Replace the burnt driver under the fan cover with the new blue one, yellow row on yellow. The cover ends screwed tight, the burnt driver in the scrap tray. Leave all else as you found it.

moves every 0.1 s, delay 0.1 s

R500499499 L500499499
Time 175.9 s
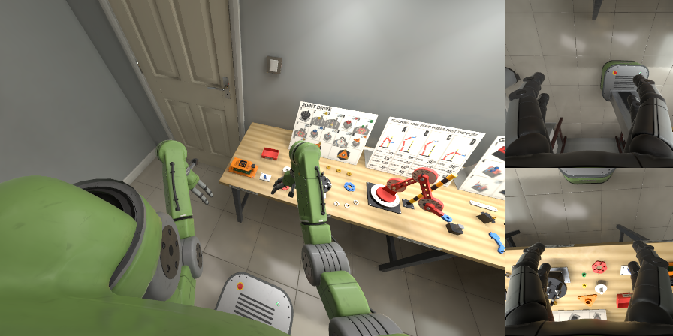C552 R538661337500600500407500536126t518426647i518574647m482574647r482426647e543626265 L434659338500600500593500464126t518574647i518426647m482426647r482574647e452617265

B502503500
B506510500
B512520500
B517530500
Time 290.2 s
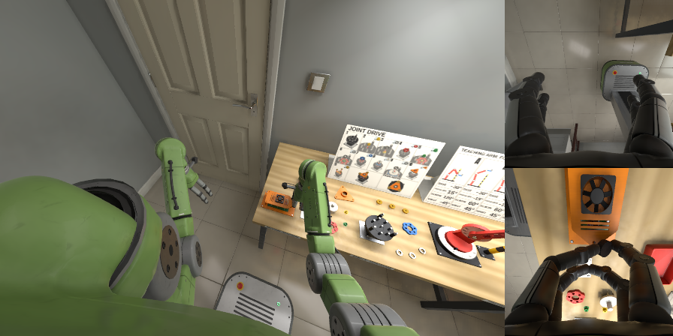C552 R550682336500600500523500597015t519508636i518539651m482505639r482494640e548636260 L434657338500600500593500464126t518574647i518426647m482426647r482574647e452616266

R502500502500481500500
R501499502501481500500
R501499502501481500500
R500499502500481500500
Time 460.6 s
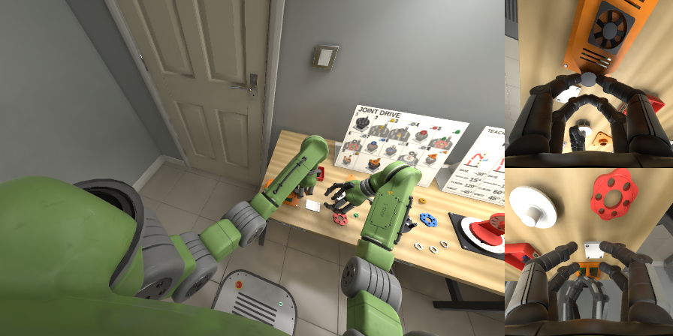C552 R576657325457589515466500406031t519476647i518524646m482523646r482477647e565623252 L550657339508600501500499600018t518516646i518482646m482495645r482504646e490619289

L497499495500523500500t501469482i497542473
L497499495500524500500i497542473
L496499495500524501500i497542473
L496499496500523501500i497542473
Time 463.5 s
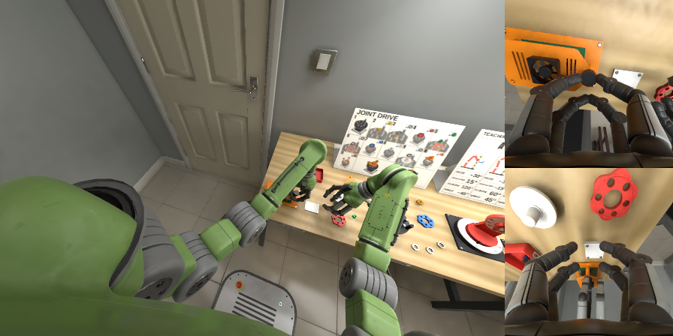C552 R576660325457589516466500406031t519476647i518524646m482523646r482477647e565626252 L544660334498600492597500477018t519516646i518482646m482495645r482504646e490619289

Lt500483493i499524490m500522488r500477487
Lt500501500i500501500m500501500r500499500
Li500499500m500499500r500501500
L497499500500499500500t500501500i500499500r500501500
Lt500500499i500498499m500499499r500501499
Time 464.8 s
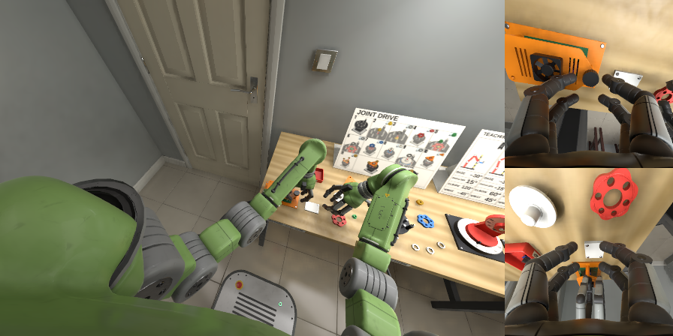C552 R576660325457589516466500406031t519476647i518524646m482523646r482477647e565626252 L545660334499600492599500488036t518526647i518474647m482476647r482524647e490619289

L504496500500460500500t500499500
L505496501500459499500
L505497501500459499500
L504498502500459500500
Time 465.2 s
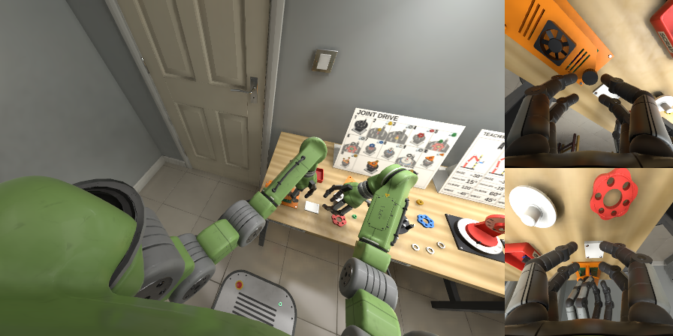C552 R576660325457589516466500406031t519476647i518524646m482523646r482477647e565626252 L547658335504600493589500546034t518525647i518475647m482476647r482524647e489616289

L504499503500460500500
L503499504500460500500
L502499504500459500500e500500500
L501499504501459499500
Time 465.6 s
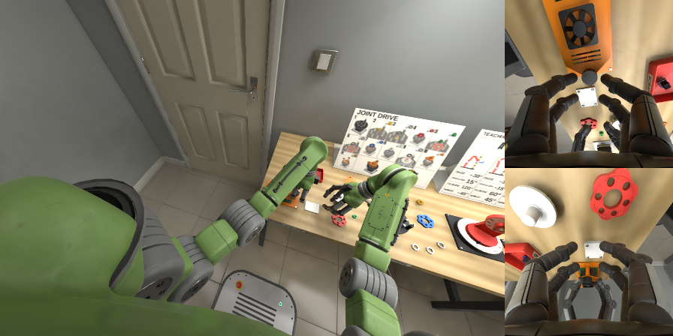C552 R576660325457589516466500406031t519476647i518524646m482523646r482477647e565626252 L549658337507600496546500589034t518525647i518475647m482476647r482524647e489614288

L501499505501459499500
L499498505500459500500
L498499504500460500500
L498499504500460500500
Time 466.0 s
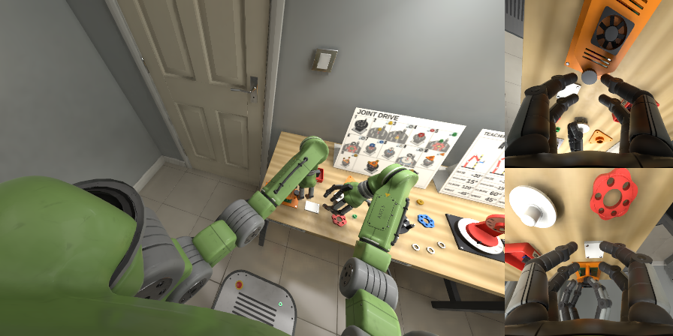C552 R576660325457589515466500406031t519476647i518524646m482523646r482477647e565626252 L549658339508600501486500599034t518525647i518475647m482476647r482524647e489613287

L498499504500459499500
L497500504500459499500
L495500504500459500500
L494499504500459500500
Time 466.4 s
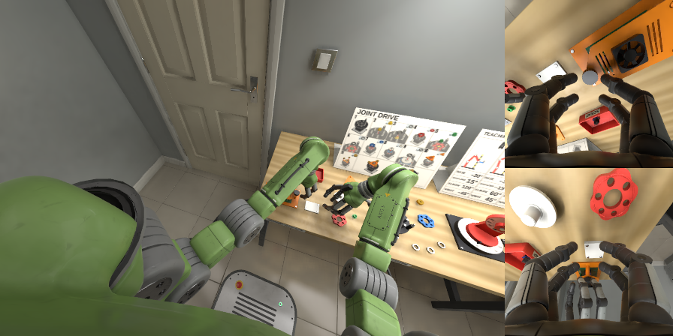C552 R576660325457589515466500406031t519476647i518524646m482523646r482477647e565626252 L548658341506600506432500573034t518525647i518475647m482476647r482524647e488611287

L493499503500459500500
L493499502500459500500
L493499501500460500500
L493499500500460500500e501496501
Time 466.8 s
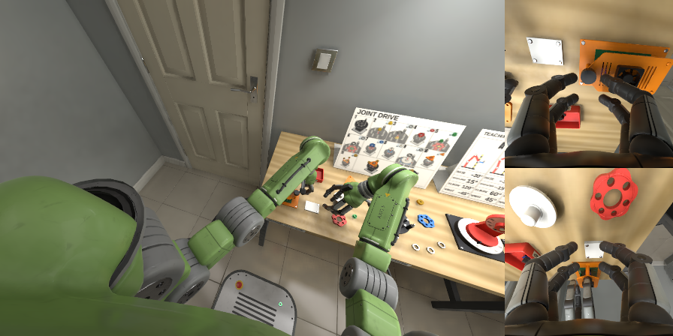C552 R576660325457589515466500406031t519476647i518524646m482523646r482477647e565626252 L546658343502600508402500520034t518525647i518475647m482476647r482524647e488608287

L493499500500459500500
L494499499500459500500
L494499498500459500500
L494499496501459499500
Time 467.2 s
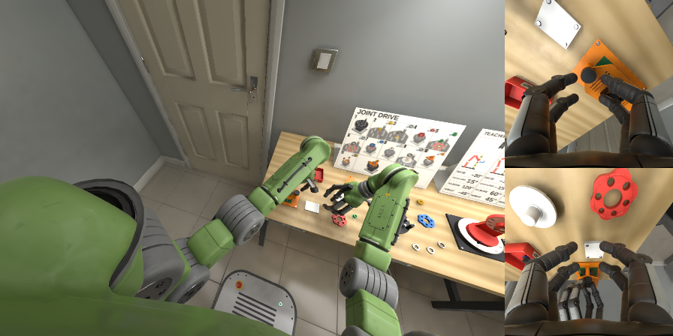C552 R576660325457589515466500406031t519476647i518524646m482523646r482477647e565626252 L543658342496600507408500460034t518525647i518475647m482476647r482524647e488605287

L494499495501459499500
L495499494500459500500
L496499494499459500500
L497499494500460500500e502498502
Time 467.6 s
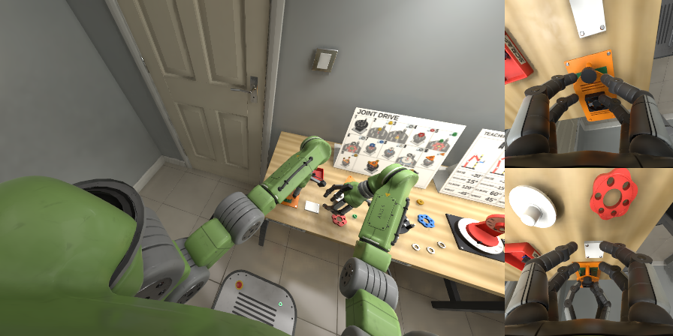C552 R576659325457589516466500406031t519476647i518524646m482523646r482477647e565626252 L541657340493600505448501414034t518525647i518475647m482476647r482524647e488601286

L498499495500459500500
L500499494500459500500e502501503
Re500496501 L500498494500459499500e502502502
L500501493500459499500e500502501
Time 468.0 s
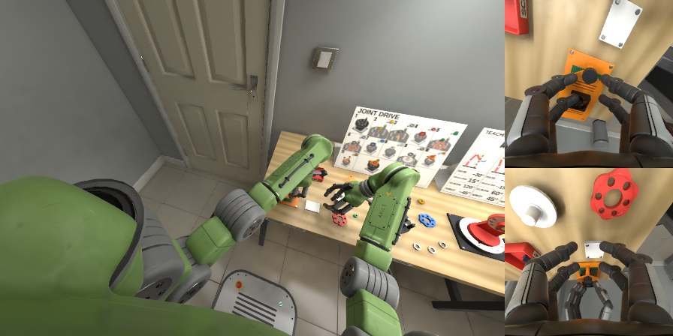C552 R576658325457589516466500406031t519476647i518524646m482523646r482477647e565625252 L541656338492600500507501400034t518525647i518475647m482476647r482524647e488598287

L500500494500459500500e500500501
L500503493500459500500
L502502494500459500500e500498501
L502503495500459500500e500502501
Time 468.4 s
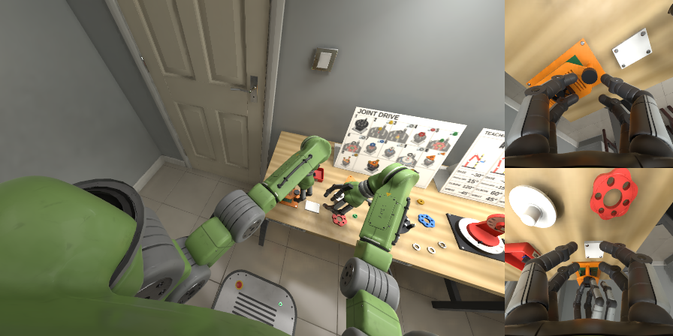C552 R576659325457589516466500406031t519476647i518524646m482523646r482477647e565625252 L542657335494600496563501423034t518525647i518475647m482476647r482524647e488599287

L503503497500460499500
L502502498500469499500e499501501
L500500499500485500500
L499500499500496500500
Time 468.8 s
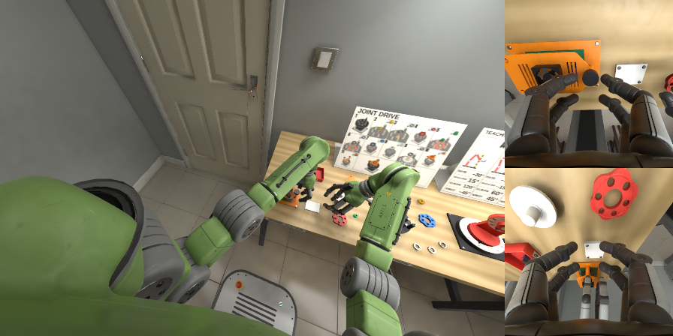C552 R576658325457589515466500406031t519476647i518524646m482523646r482477647e565624252 L543658334497600493593500463034t518525647i518475647m482476647r482524647e488598287

hold
hold
L501500499
hold
hold
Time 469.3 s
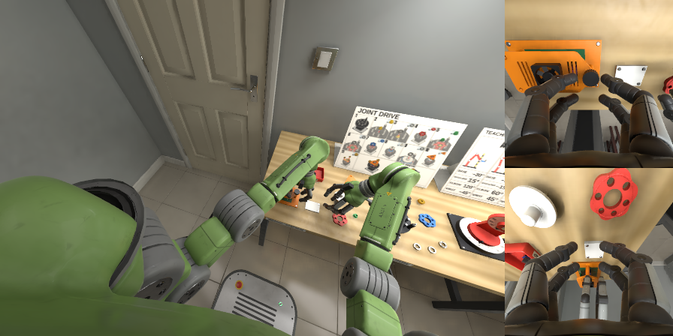C552 R576658325457589515466500406031t519476647i518524646m482523646r482477647e565624252 L544658334497600493593500464034t518525647i518475647m482476647r482524647e488598287

hold
L499499499t500495500i500505500m500505500r500495500
hold
Lt500495500i500505500m500505500r500495500
Lt500495500i500505500m500505500r500495500
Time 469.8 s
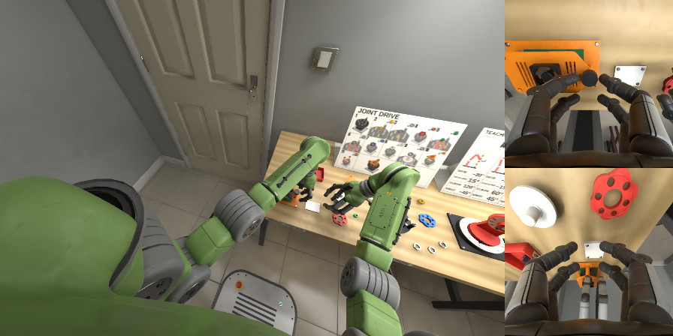C552 R576658325457589516466500406031t519476647i518524646m482523646r482477647e565624252 L544658334497600493593500464027t518521647i518478647m482479647r482521647e488598287

Lt501500500i500505500m500505500r500495500
Lt500501500i500501500m500505500r500495500
Lm500505500r500495500
Lm500505500r500495500
